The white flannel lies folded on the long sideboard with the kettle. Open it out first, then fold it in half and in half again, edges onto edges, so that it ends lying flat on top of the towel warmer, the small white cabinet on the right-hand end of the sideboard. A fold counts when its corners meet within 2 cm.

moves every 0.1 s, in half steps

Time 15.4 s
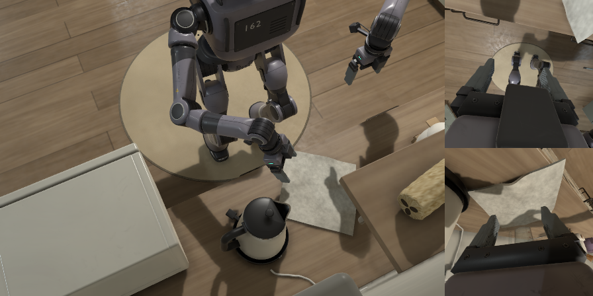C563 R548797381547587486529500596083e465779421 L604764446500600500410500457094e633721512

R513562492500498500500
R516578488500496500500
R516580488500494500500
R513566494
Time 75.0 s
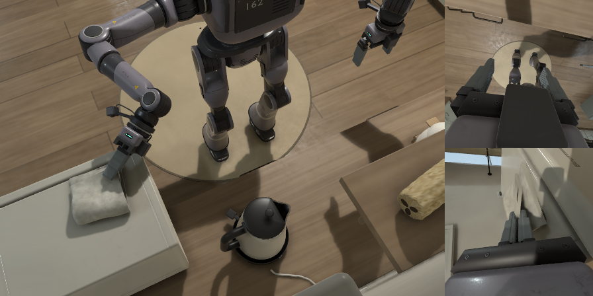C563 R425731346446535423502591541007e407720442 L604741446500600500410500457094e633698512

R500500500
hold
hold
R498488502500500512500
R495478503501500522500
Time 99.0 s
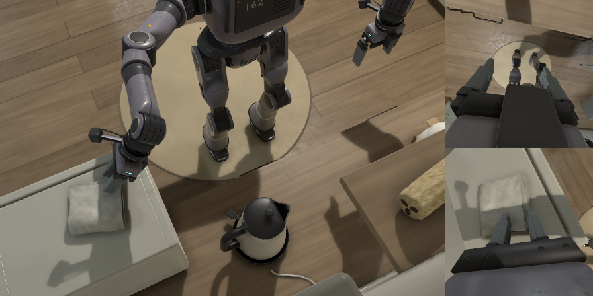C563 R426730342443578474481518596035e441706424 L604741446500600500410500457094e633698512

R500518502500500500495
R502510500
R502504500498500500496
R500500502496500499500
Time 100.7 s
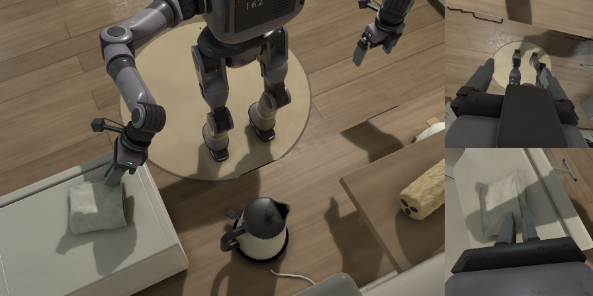C563 R425731345445574461481535592017e426708430 L604741446500600500410500457094e633698512

R500476500
R501476496502496502534
R501476480506484513500
R502476460512470528540
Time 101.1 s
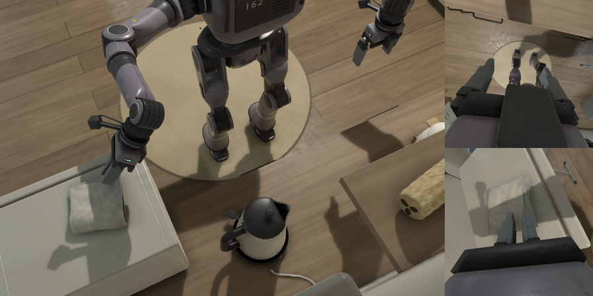C563 R425726343444572459476533591017e429706430 L604741446500600500410500457094e633698512

R501478450515462535540
R502480448515460537540
R500488445515460537540
R501496441515462537535
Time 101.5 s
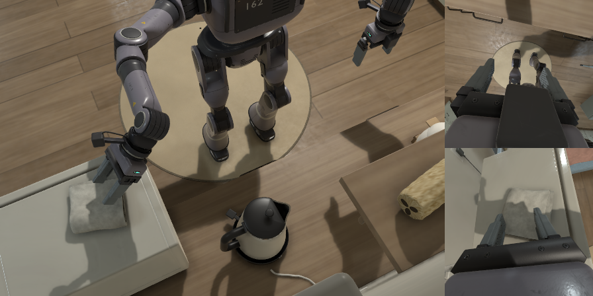C563 R426722332439563451445512583057e437705426 L604741446500600500410500457094e633698512

R501504439513462534500
R502506442513464532500
R501504464507476521500
R502502486
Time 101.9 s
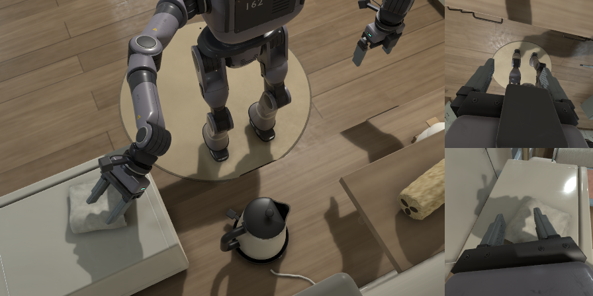C563 R426723321439555442427491568057e445708423 L604741446500600500410500457094e633698512

hold
R498500500500500500500
hold
hold
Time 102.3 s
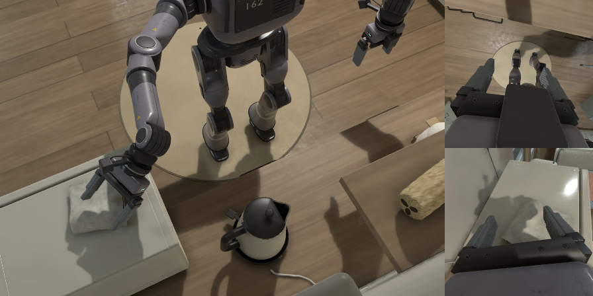C563 R426723321440554441427491567092e444708423 L604741446500600500410500457094e633698512

hold
R502510502
R504522503
R503526505
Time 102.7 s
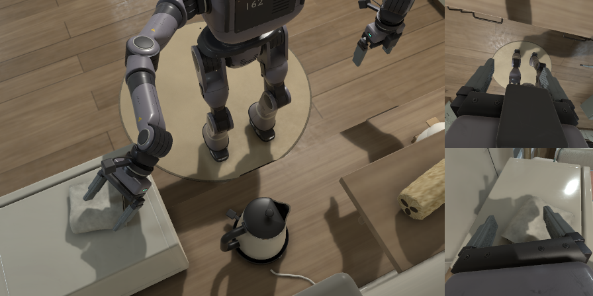C563 R426726321440554441427491567092e443709423 L604741446500600500410500457094e633698512

R503526505e485502506
R503526505e487500504
R503524505
R502516502
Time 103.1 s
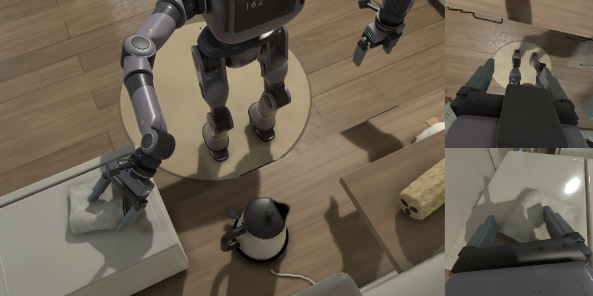C563 R427731322440554441427491567092e440710424 L604741446500600500410500457094e633698512

R500506502500500500495
hold
hold
hold
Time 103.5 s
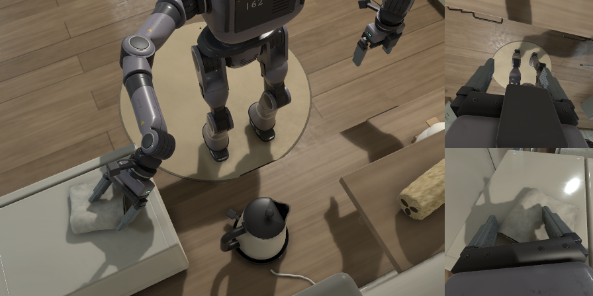C563 R427731323439554441427491567087e439710424 L604741446500600500410500457094e633698512

R500500500500500498495
hold
R498500502502500500500
R495500503
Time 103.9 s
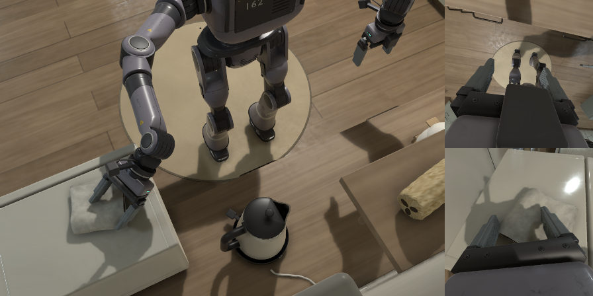C563 R427731323440554442427491567082e439710424 L604741446500600500410500457094e633698512

R495500503
R495500503500500502500
hold
R500502500
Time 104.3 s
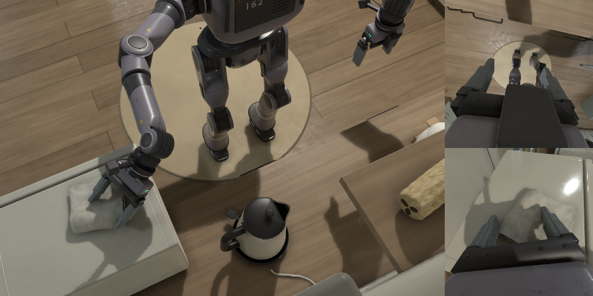C563 R426731323439554442427490567082e438710424 L604741446500600500410500457094e633698512

hold
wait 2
R500500500498500498500
R500502500497500495494
hold
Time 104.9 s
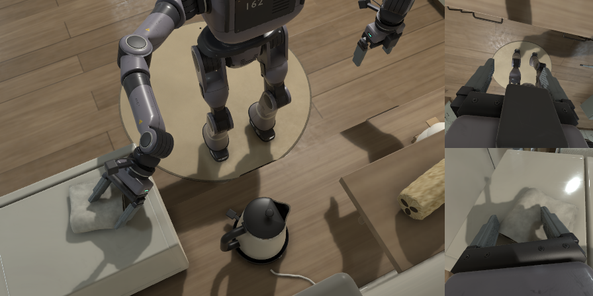C563 R426732323440554441427492567082e438710424 L604741446500600500410500457094e633698512

hold
hold
R500502500500500500495
R498500502
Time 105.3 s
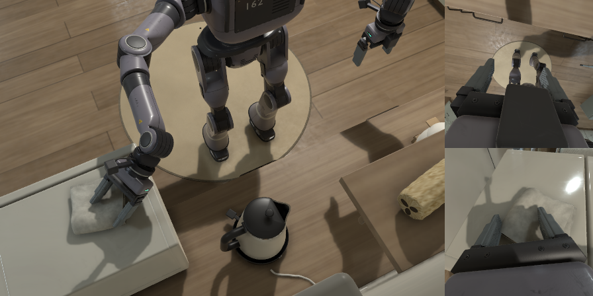C563 R426732323440554441427492567071e437710424 L604741446500600500410500457094e633698512

R495500503
R495502503
R495502503502500500500
hold
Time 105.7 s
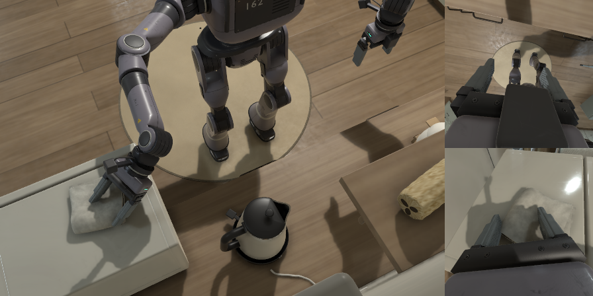C563 R425732324440554441426492567071e436710425 L604741446500600500410500457094e633698512

hold
hold
R500498500505500507500
R500496498510500514500
R503494496514500516500
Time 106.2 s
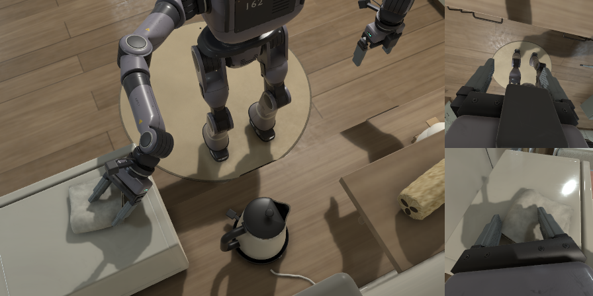C563 R425731324438554443427486567071e439710424 L604741446500600500410500457094e633698512

R502494498514500514500
R502494500509500509500
R502496500504500503509
R502488498498500498500
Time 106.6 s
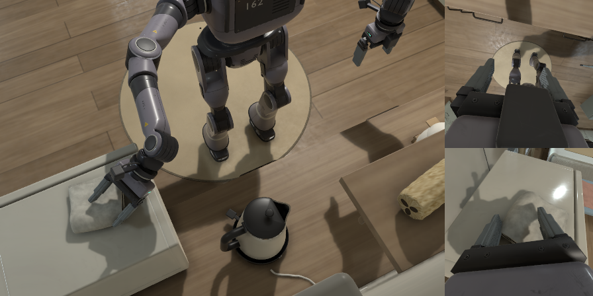C563 R426730324434553447428476566071e444710422 L604741446500600500410500457094e633698512

R505474497496500497500
R508452503
R508440513498502498506
R511442524494506489500
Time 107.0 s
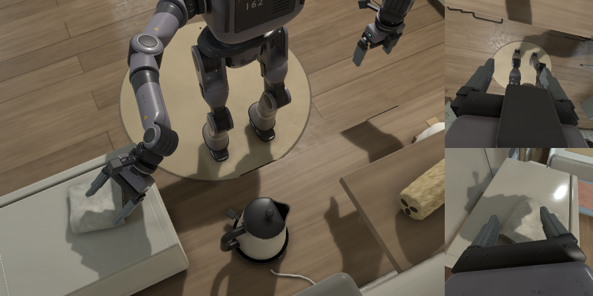C563 R427722325435553446428479566080e446707423 L604741446500600500410500457094e633698512

R512458530487514480494
R513474534480520471500
R515486537475524464500e465480519
R517490539474526460500
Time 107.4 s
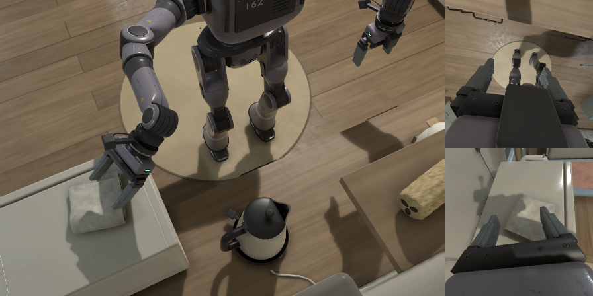C563 R430715332439558446435502576080e440702427 L604741446500600500410500457094e633698512

R518492541474528460500
R519492539474528460494
R515492537477526462500
R509494524485516476496
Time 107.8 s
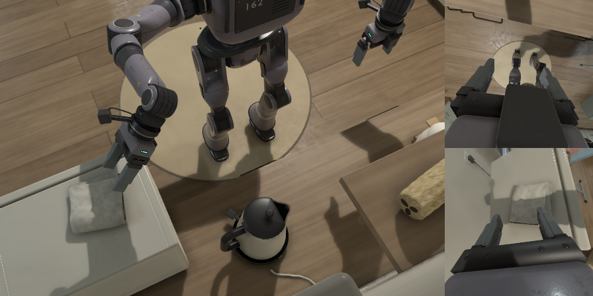C563 R434713340446564446456534583069e432701430 L604741446500600500410500457094e633698512

hold
R502502500500500498500
hold
R496504501502502500494
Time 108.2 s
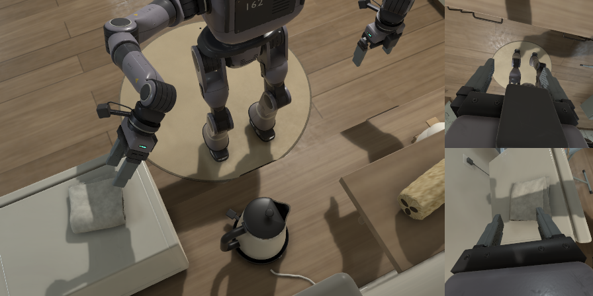C563 R434713341448566446460538584065e431701431 L604741446500600500410500457094e633698512

R479522503514512498500
R465544505529520494494
R463552505531522494500
R469548506525518496494
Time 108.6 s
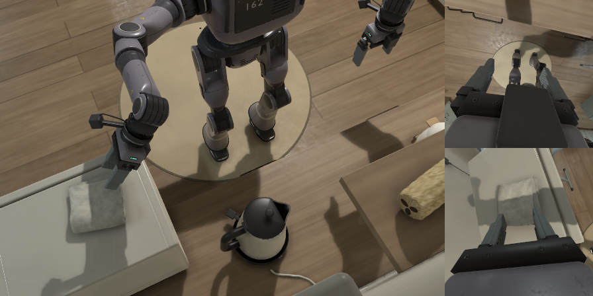C563 R428720342445575463471524593053e437702427 L604741446500600500410500457094e633698512

R479542503514510498500
R490538501
R496524499
hold
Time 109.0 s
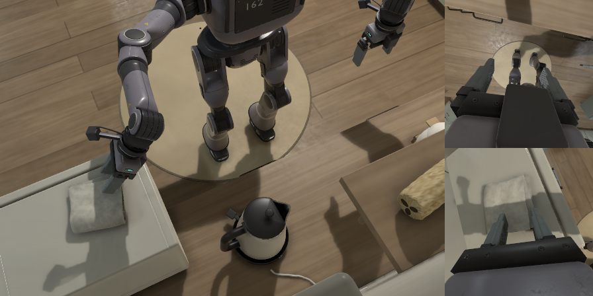C563 R426728342444577470476519595047e439705426 L604741446500600500410500457094e633698512

hold
hold
R500508500
R500518500
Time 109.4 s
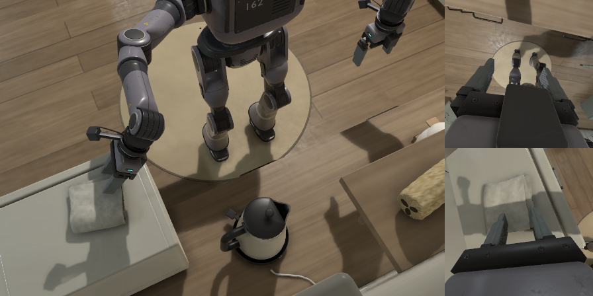C563 R426728342444577470475519595047e438706426 L604741446500600500410500457094e633698512

R498522500
R498522500
hold
R502504500500500500497
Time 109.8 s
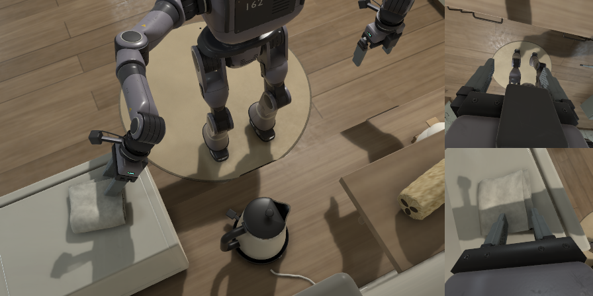C563 R426732342444577470475519595047e436707426 L604741446500600500410500457094e633698512

hold
R500502500500500500494
hold
hold
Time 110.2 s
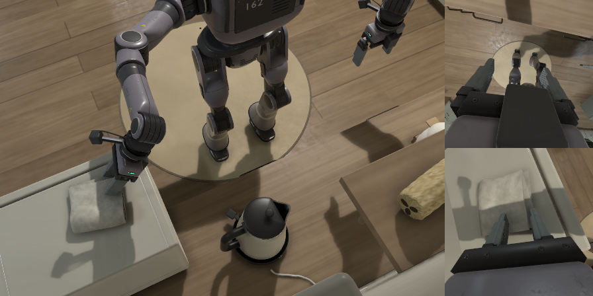C563 R426732342444577470475519595041e436707426 L604741446500600500410500457094e633698512

hold
R500500500500500498496
R500500502498500498500
R499500504496500499497
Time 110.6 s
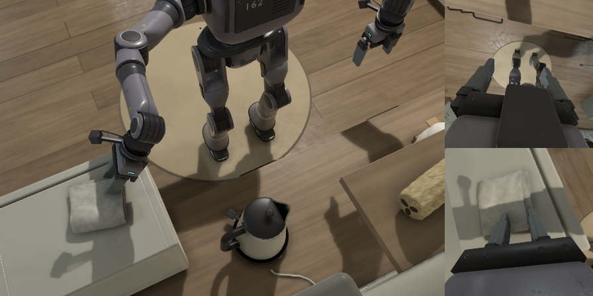C563 R426732342444577470475519595038e436707426 L604741446500600500410500457094e633698512

R497502506496500499500
R497502506494500499497
R497500504494500497500
R499500504494500497500e485494508
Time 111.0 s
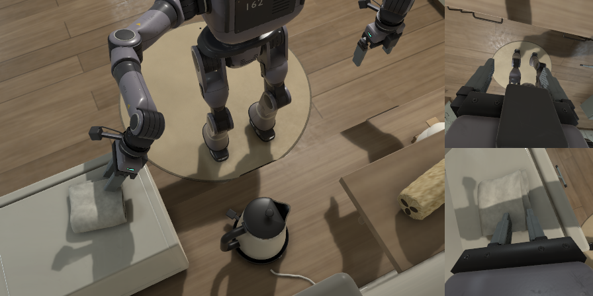C563 R425732343445577467475523594032e432708428 L604741446500600500410500457094e633698512

R499502504494500499500
R499502504494500499500
hold
hold
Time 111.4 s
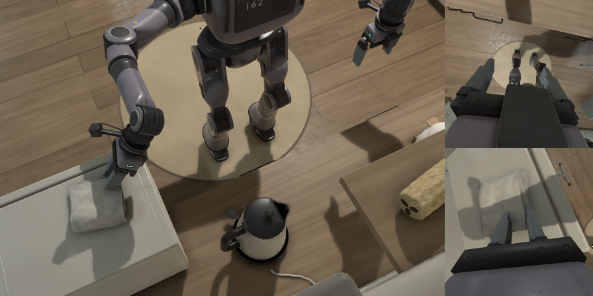C563 R425732344446576464476527593032e429707429 L604741446500600500410500457094e633698512

R500500500
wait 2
R500494500
R500488500
R500484500
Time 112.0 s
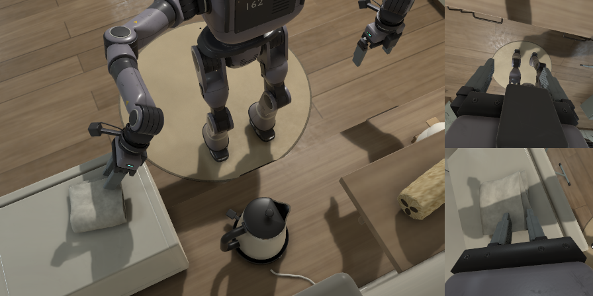C563 R425731344446576464476527593032e429707429 L604741446500600500410500457094e633698512

R498484500
R498484500
R500486500
R502490500
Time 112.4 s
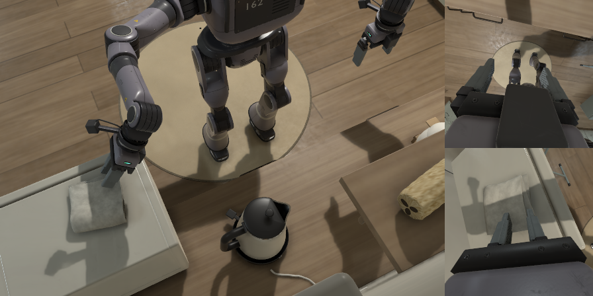C563 R425728344446576464476527593032e430706429 L604741446500600500410500457094e633698512

hold
hold
hold
R501502496504500501514
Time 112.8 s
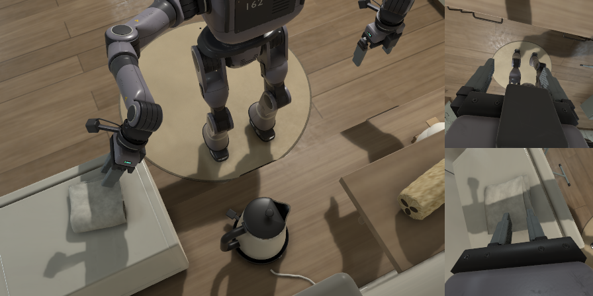C563 R425727344446576464476527593032e430705429 L604741446500600500410500457094e633698512

R501502494510500503500
R501502492512500504500
R503502492510500503500
R503502496506500501500
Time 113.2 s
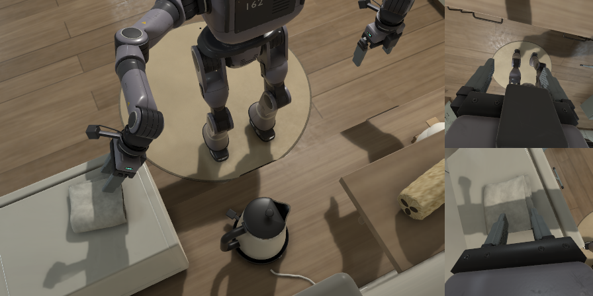C563 R426728343444577470475519595046e437705426 L604741446500600500410500457094e633698512

R500506500
R498510500
R498516500
R500518500
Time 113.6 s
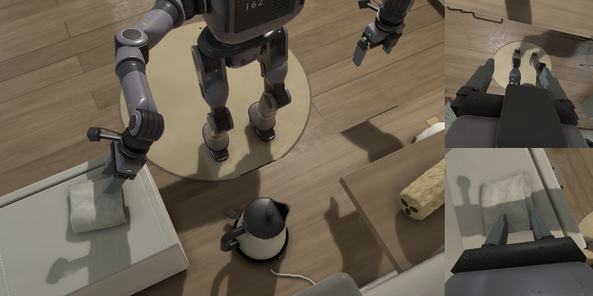C563 R425730343444577470475519595046e437706426 L604741446500600500410500457094e633698512

R500518500
R500512500
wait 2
R500500500500500500496
hold
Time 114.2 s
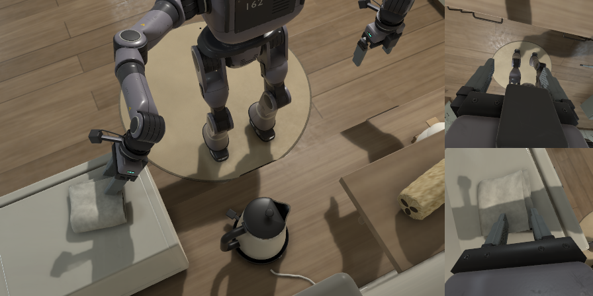C563 R426732343444577470475519595046e436707426 L604741446500600500410500457094e633698512

hold
hold
hold
hold
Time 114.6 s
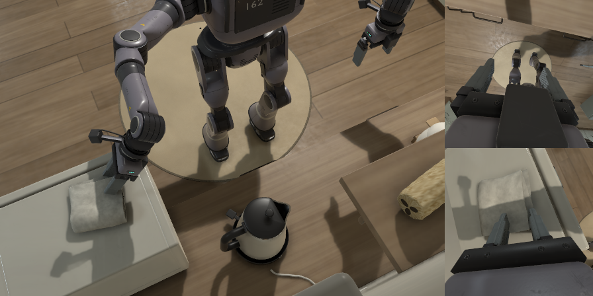C563 R426732343444577470475519595042e435707426 L604741446500600500410500457094e633698512

R500502500500500500496
R500502502
R497502504496500499496
R497500506494500497500
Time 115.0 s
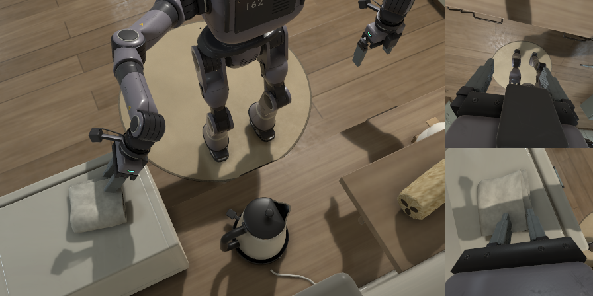C563 R425732343444577469475521595034e434707427 L604741446500600500410500457094e633698512

R499500506494500497496
R499500506494500499500
R499500504494500499495
R497502504492500497500
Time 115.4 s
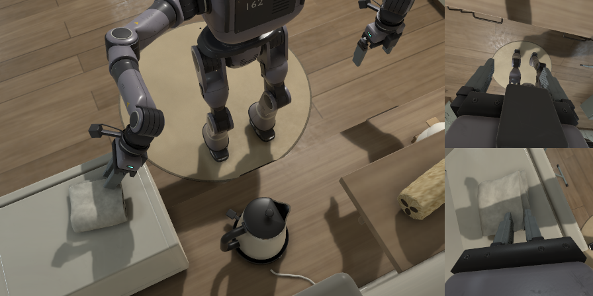C563 R425732344445576465476525594025e430707429 L604741446500600500410500457094e633698512

R499502506490500497500
R497502506490500497500
R497500506490500497500
hold
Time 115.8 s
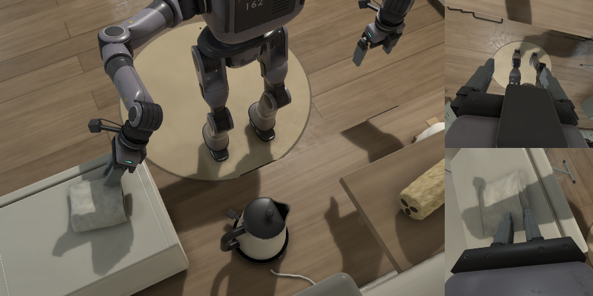C563 R425732345447575460476533592025e425709431 L604741446500600500410500457094e633698512

R500502500496500499500
hold
hold
hold
R500494500
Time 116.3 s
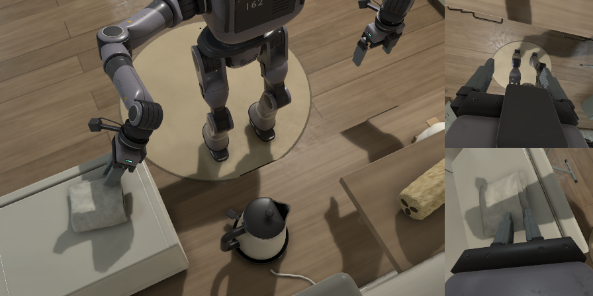C563 R425732345447574459476533591025e424709431 L604741446500600500410500457094e633698512

R500486500
R500482500
R500482502
R500482502
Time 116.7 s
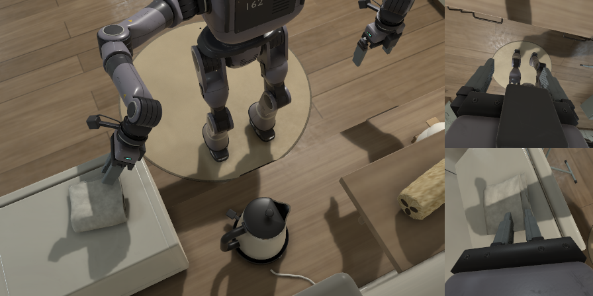C563 R425729346447574459476533591025e425708431 L604741446500600500410500457094e633698512

R500484502
R500490500
hold
hold
hold
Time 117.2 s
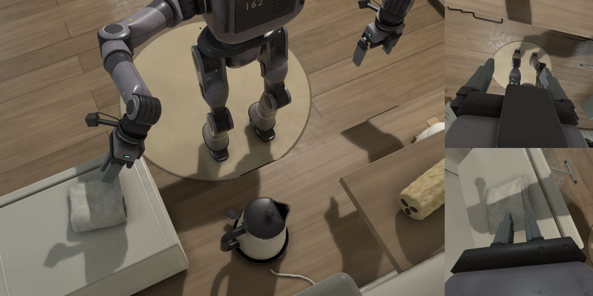C563 R425727346447574459476533591025e425707431 L604741446500600500410500457094e633698512

R505472507500500500522e508480501
R510446514500500500540
R519430525498496502500
R521438535493494505540
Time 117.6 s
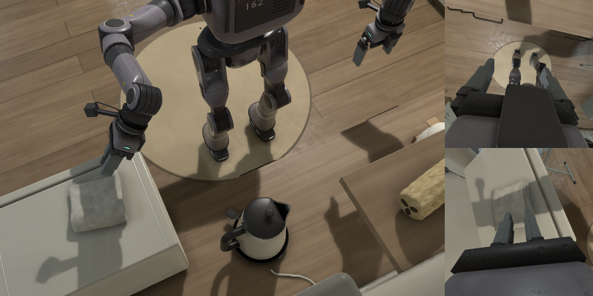C563 R427718349447574458475534591025e426703433 L604741446500600500410500457094e633698512

R526440542489492506540
R527444548489490506540
R531444551487488508529
R530450547487490506500
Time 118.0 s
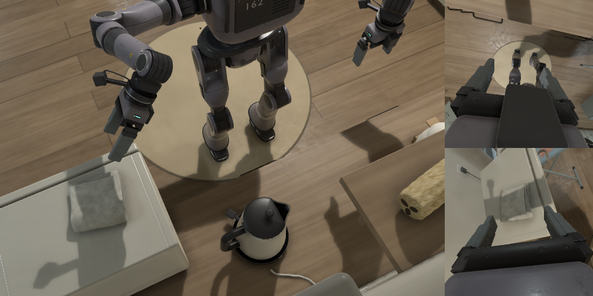C563 R433706358447567448467540585094e421701437 L604741446500600500410500457094e633698512

R518468529493494505500
R506488511498498502500
hold
hold
